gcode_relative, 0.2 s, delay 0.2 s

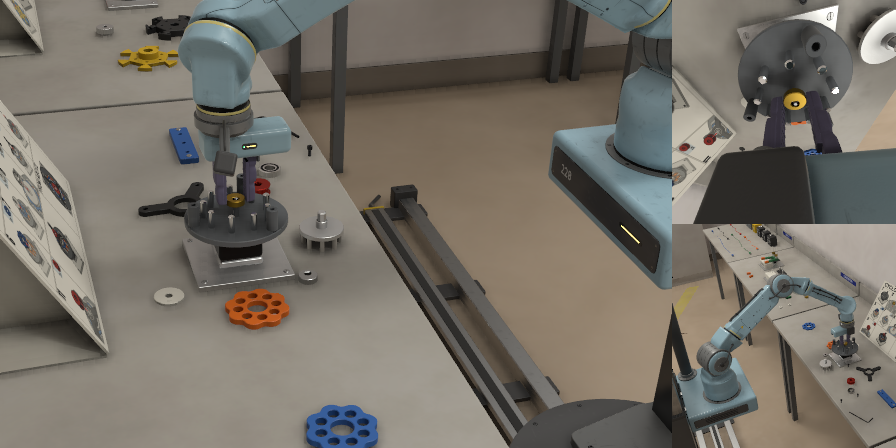R 690 25 99, 0 0 -100, -100 -3 0, 23. Base. Camera 921 1213 743, -26 -83 -49, -96 29 2

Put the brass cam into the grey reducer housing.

G91 G1 X0.0 Y0.0 Z-2.6 A0.0 B0.0 C-0.2 S18.2
